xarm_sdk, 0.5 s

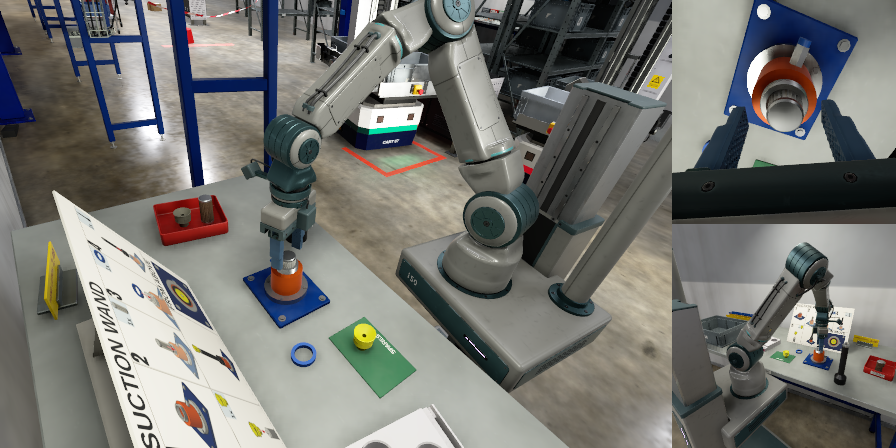R 458 -133 108, 1 1 -100, -81 -58 -1, 60. Base. Camera 674 352 569, -44 -68 -59, -87 47 11
arm.set_servo_cartesian([458.2, -133.4, 108.4, -179.5, 0.1, -54.4])
arm.set_gripper_position(467)
base.move(0.0, 0.0, 0.0)

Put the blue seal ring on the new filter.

arm.set_servo_cartesian([437.1, -77.9, 121.3, -179.6, 0.3, -51.8])
arm.set_gripper_position(513)
